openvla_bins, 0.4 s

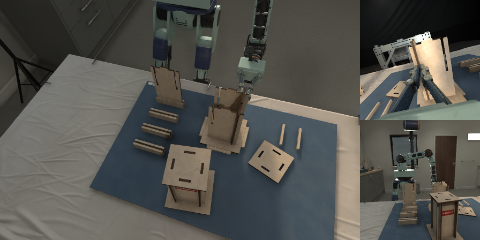R 219 -68 835, -33 81 -49, -94 -24 24, 5. Base. Camera 838, -8 -53 -85

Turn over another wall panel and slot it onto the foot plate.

128 129 130 129 128 128 0 128 128 128
